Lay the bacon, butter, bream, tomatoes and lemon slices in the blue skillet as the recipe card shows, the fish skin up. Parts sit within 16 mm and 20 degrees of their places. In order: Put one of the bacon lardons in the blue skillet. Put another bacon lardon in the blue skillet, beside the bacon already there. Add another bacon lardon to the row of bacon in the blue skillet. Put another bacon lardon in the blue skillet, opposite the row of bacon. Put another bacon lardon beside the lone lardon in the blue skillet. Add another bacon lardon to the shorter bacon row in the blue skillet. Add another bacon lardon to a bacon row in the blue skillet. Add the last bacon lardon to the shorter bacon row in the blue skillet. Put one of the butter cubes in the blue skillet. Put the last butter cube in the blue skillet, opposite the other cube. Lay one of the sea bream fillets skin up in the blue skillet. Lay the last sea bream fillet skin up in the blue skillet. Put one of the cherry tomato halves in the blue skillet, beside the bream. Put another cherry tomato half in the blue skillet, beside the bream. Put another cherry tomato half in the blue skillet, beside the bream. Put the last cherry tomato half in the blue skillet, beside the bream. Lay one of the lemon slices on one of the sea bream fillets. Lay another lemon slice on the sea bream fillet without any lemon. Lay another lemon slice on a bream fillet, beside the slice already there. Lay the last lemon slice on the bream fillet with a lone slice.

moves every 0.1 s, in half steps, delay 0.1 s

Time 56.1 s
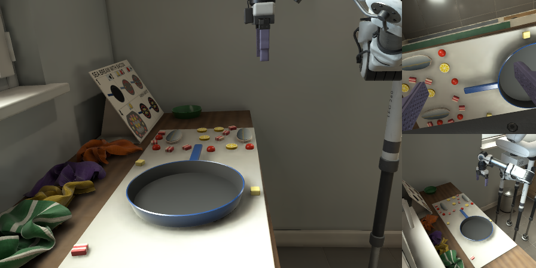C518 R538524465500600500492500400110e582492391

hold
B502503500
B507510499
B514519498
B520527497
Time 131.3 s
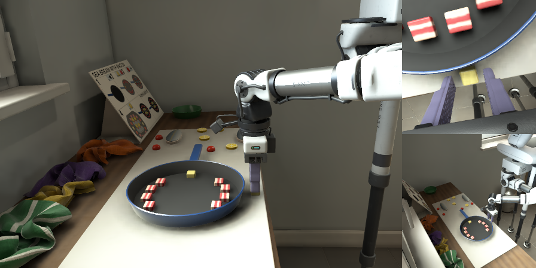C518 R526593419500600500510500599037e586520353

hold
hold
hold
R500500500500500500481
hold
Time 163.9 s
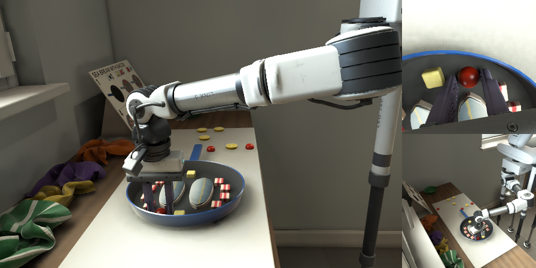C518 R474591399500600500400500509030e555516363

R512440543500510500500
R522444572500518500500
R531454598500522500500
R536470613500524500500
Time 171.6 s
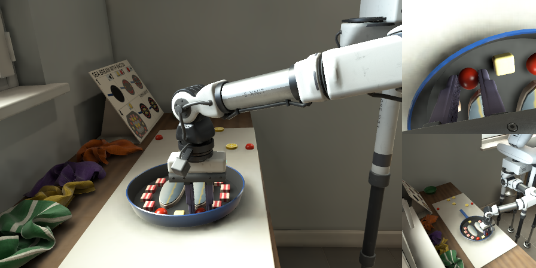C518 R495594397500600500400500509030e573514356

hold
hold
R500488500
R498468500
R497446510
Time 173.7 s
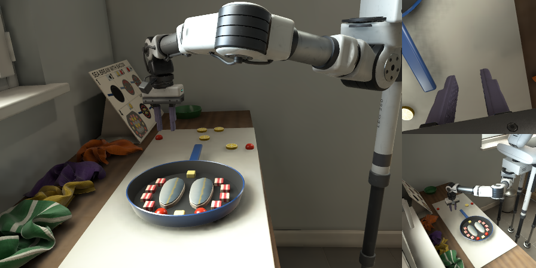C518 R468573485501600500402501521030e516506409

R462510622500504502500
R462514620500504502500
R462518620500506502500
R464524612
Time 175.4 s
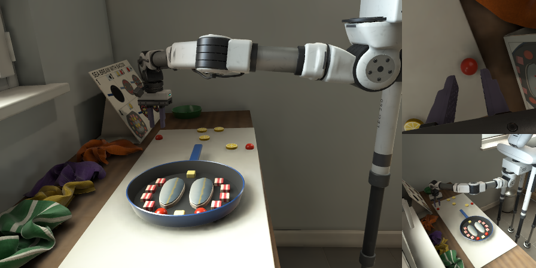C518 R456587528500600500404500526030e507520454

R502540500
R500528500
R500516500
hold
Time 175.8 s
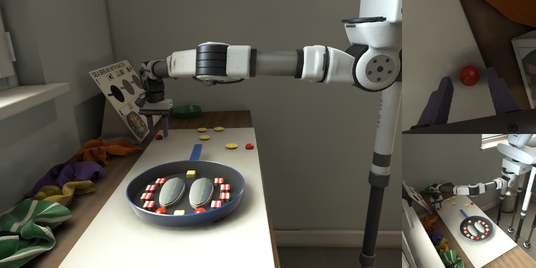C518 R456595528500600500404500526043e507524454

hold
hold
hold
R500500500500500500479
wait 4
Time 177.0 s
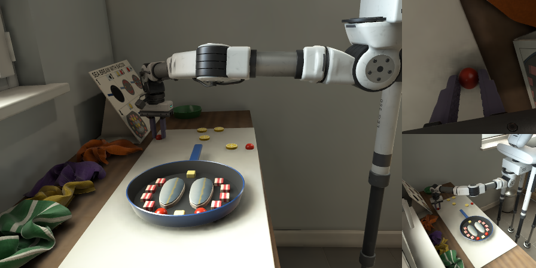C518 R456594528500600500404500526024e507523454

R509448461500496500500
R518448432
R523454402500494498500
R528462383500492498500
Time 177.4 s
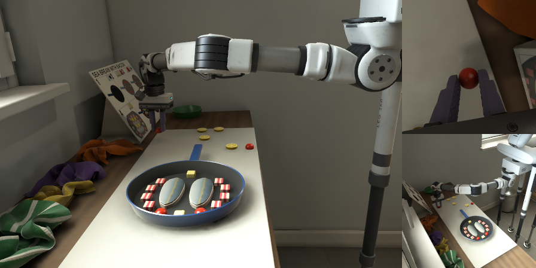C518 R458584518499600500403499525024e507515439

R531474375500492498500
R533482373500494498500
R535488372500494498500e539482376
R535490372500492500500e546488382
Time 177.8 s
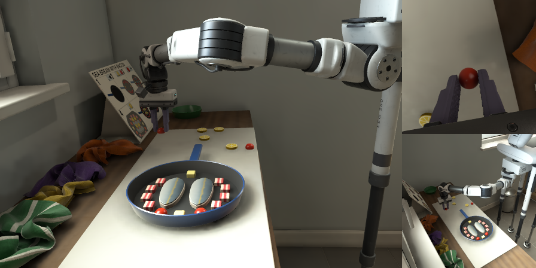C518 R465579492500600500402500519024e513509413

R535494372500492500500e554488387
R533500373500492498500
R531504373500492498500
R527508375500494498500
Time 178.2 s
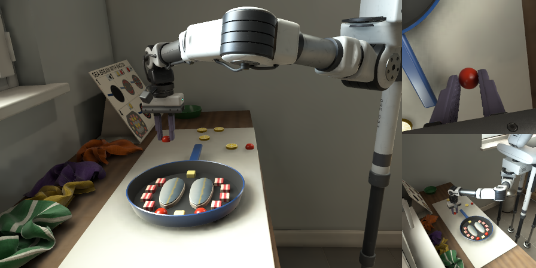C518 R472578466500600500401499514024e525507391

R526512389500494498500
R524516408
R517522436498496500500
R508524459
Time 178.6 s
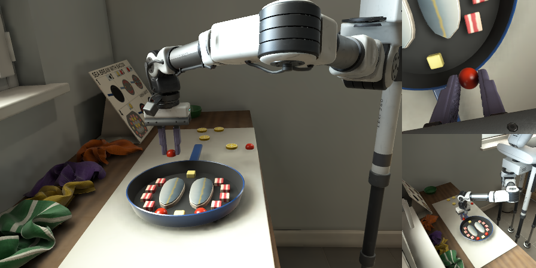C518 R477581445500600500401500510024e537507378

R504516482
hold
hold
R500522500
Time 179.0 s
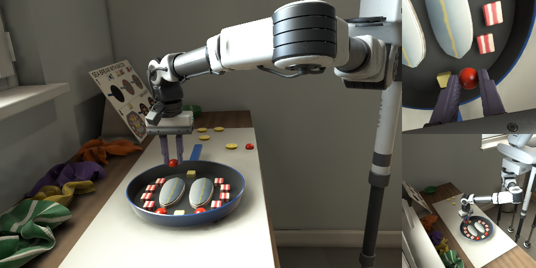C518 R478584441500600500400500509024e538507376

R500544500
R500550500
R500542500
R500524500
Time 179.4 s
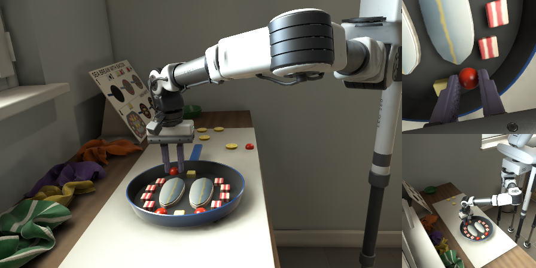C518 R477591441500600500400500509024e537512376

R500510500
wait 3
R500500500500500500506
hold
hold
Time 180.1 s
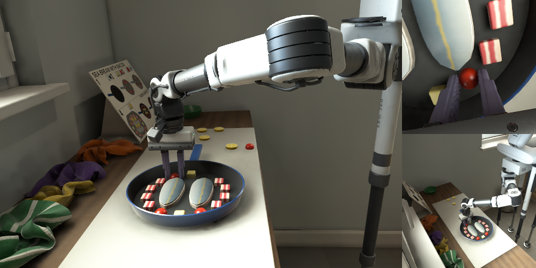C518 R478594441500600500400500509024e536512376

hold
hold
hold
R500496500
R500476500
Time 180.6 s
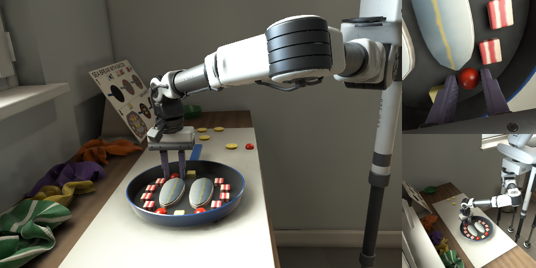C518 R478594441500600500400500509030e536512376

R504454504500502500500
R520434518500512500500
R541428537500526500500
R566438563500540498500e505472506
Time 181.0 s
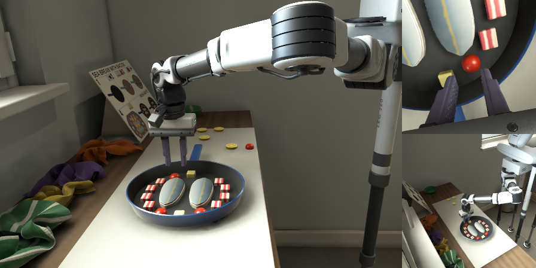C518 R482581445499600500402499518030e539505377

R585456581500548498500
R594474592500550498500
R599484594500550500500
R601496594502552500500
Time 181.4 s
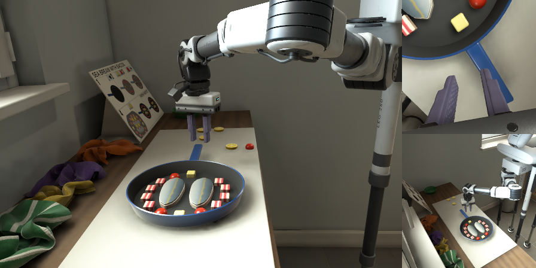C518 R500575463500600499414500551030e536501381

R603504593502552498500
R601510594500550498500
R596514590500550500500e442508571
R587522581500546500500
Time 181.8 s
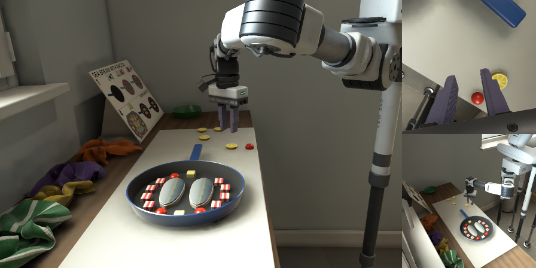C518 R521576482499600499438500578030e526501393

R574530568502538498500
R552532548502528498500
R531528529502520498500
R513518513500512500500
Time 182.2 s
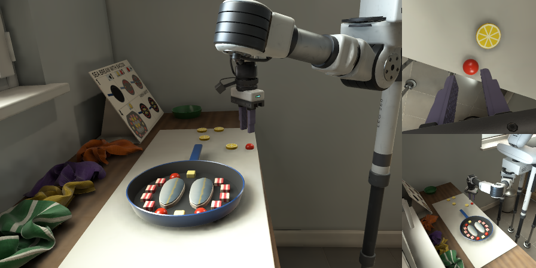C518 R532582492500600500457500590030e518504405

R504508504500504500500
hold
hold
hold
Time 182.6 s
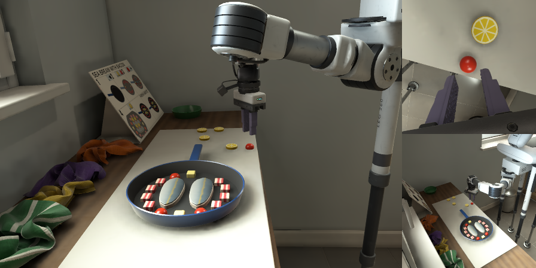C518 R533583493500600500458500591030e517504406

R500514500500500500513
R500530498
R500544498
R500548498
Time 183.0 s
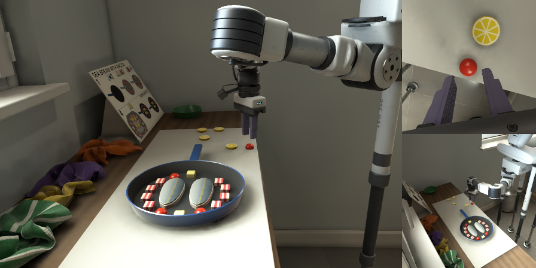C518 R533589493500600500458500591043e516507407

R500542500
R500530500
R500514500
R500504500
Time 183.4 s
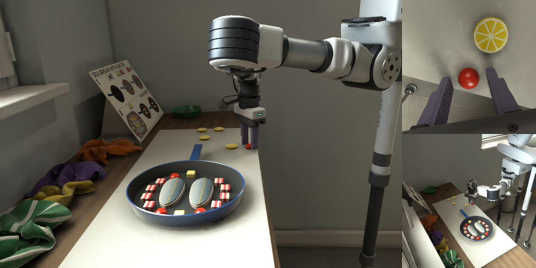C518 R533595492500600500458500591043e515510408

hold
hold
R500500500500500500479
hold
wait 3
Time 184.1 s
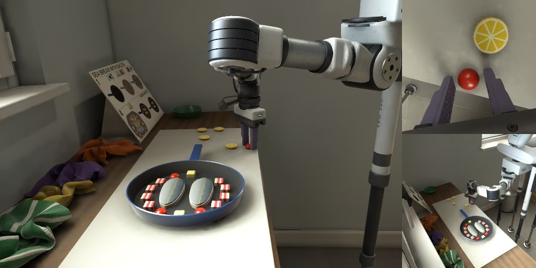C518 R533595493500600500458500591027e515510408

hold
hold
hold
R500488496500498500500
R495470492500496500500
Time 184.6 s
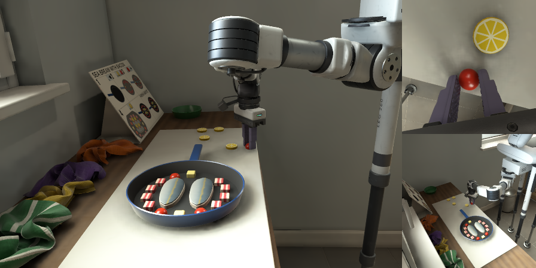C518 R533594492500600500458500591025e515510408

R484454477500486500500
R468452453500470500500
R451456424500456500500
R437462405500446500500
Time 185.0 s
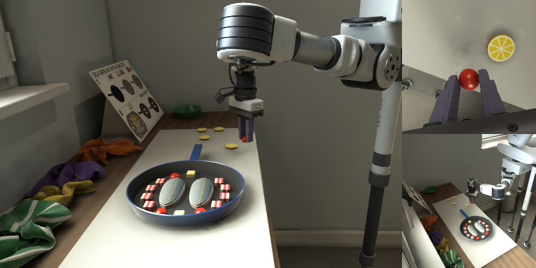C518 R527585483500600500441500581025e523504396

R431472396500442500500e582488401
R428482392500440500500e581496413
R430490392500440500500
R430494392500440500500
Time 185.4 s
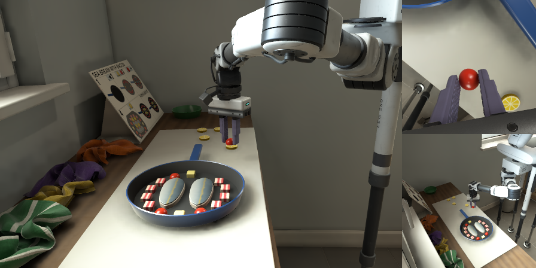C518 R512581461500600501413500550025e540502377

R435500399498446500500
R442506411498452500500
R456514432498462500500
R470520452500472500500
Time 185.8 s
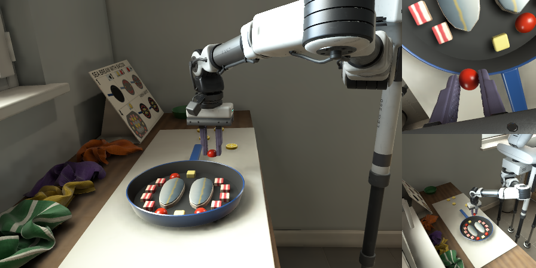C518 R501582443500600500401500517025e550502369

R484516473500484500500
R493508489
hold
hold
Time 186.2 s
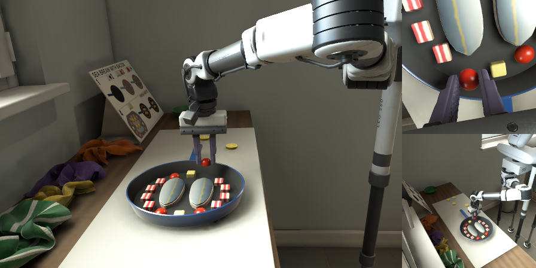C518 R498584439500600500400500510025e551503368

R500522500
R500542500
R500550500
R500542500
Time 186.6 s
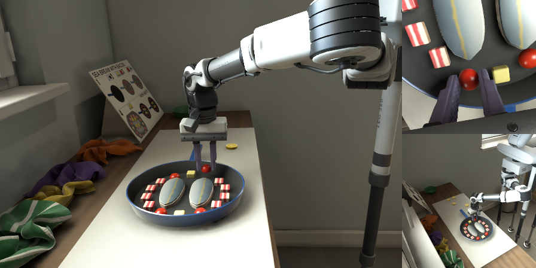C518 R498591439500600500400500510025e549506368

R502526500
hold
hold
hold
R500500500500500500505
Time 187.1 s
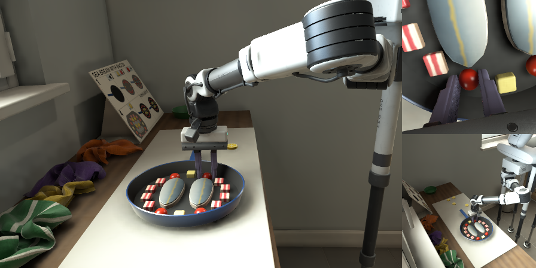C518 R499594439500600500400500510025e548508368

hold
hold
hold
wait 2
R500488500
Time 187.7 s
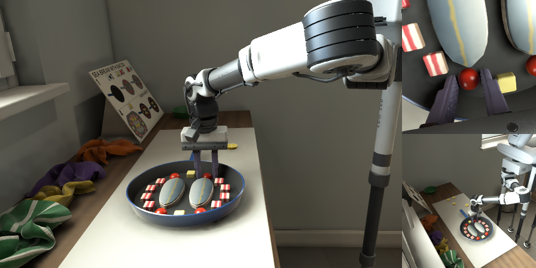C518 R499594439500600500400500510030e548508368

R500470500
R501452514500504500500
R500442540500510500500e483480518
R498444572500518500500
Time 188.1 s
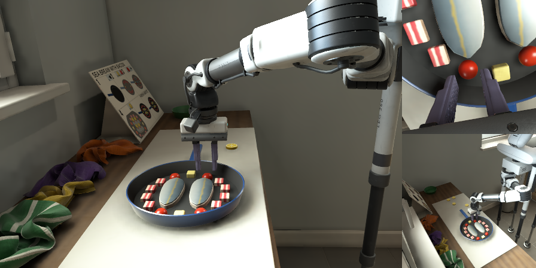C518 R499585442500600500401500513030e548504370

R497454599500524500500
R496468615500528500500
R497478623500530500500
R499488623500530500500
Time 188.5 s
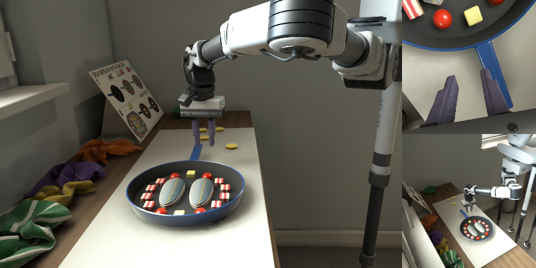C518 R498578465500600500405500531030e533501383

R499492625500530500500
R499498625500528500500
R497502625500528500500e436518600
R497506621502530500500
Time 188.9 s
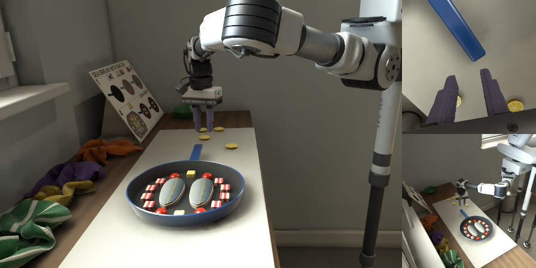C518 R498577491500600499414501550030e519503404

R497510621502530500500
R498514611500526502500
R498518597500522502500
R498522572502518500500
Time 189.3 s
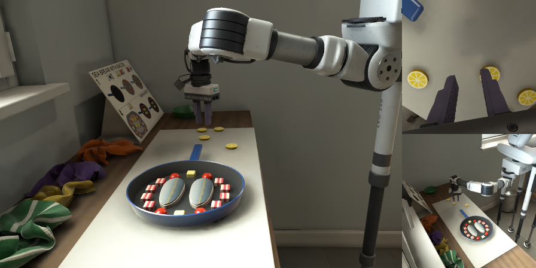C518 R497580513500600499425501566030e510507425

R498524550502514500500
R498518528502508502500
R499508510
hold
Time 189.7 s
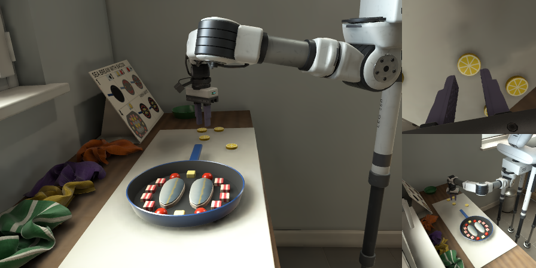C518 R497583521500600500430500571030e509510432

R500500498500500500500
hold
R500500500500500500523
hold
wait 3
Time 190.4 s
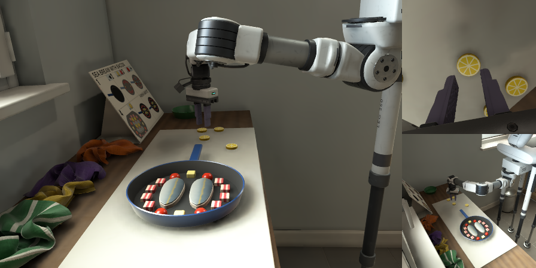C518 R497583520500600500430500571034e509510432

hold
hold
hold
R500508500
R500524500
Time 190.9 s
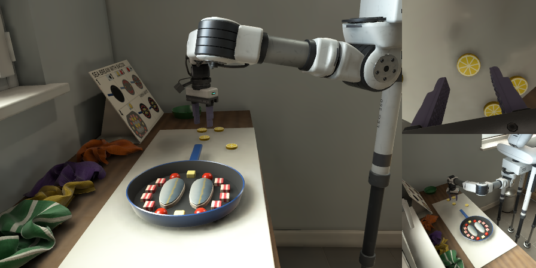C518 R497583520500600500430500571053e509510432

R502538500
R502548500
R500546500
R500536500
